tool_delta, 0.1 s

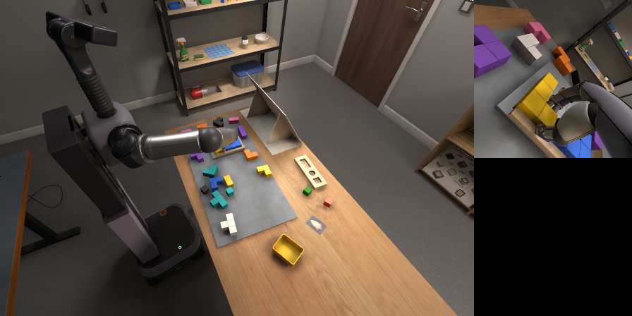R -92 952 884, -3 100 0, -37 -1 93, 27, tips 12 19 104, 19 58 106, 5 58 106, -9 36 47. Base. Camera 1820, -1 76 65, 100 1 0

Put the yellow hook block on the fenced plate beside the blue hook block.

R500499502500500500506t500497500i500504500m500504500r500500500 B500500500
